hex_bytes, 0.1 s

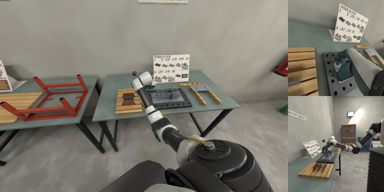R 28 517 632, -16 98 11, 51 -2 86, 26, tips 15 27 124, 24 67 126, 6 67 125, -10 40 66, -22 39 60. Base. Head -32 42. Camera 636, 1 68 73, 100 -1 0

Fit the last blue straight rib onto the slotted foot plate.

90E75D83984E8036CEBBC800800800800800800800800800800800800800800800800800800800800
